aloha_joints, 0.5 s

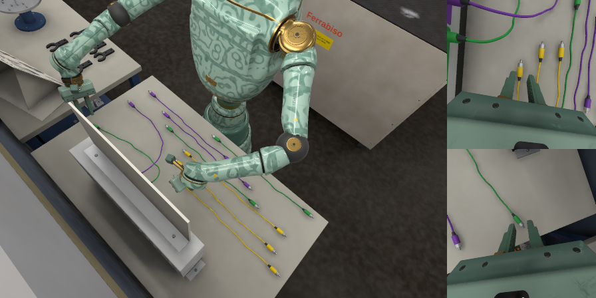R joints 49 37 -44 71 97 -86 -42, 566 -263 77, 20 39 -90, 98 -15 15, 25. L joints 65 42 -83 80 115 -74 -44, 484 188 52, -5 -42 -91, -100 10 1, 25. Torso joints 423. Base. Camera 721 507 982, -41 -28 -87, -68 73 9
[1.131, 0.735, -1.440, 1.404, 2.008, -1.292, -0.768, 0.22, 0.857, 0.651, -0.770, 1.235, 1.691, -1.507, -0.726, 0.22, 0.423, 0.000, 0.000, 0.000]

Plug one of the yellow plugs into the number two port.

[1.092, 0.707, -1.449, 1.390, 1.925, -1.204, -0.707, 0.22, 0.857, 0.651, -0.770, 1.235, 1.690, -1.507, -0.726, 0.22, 0.423, 0.000, 0.000, 0.000]
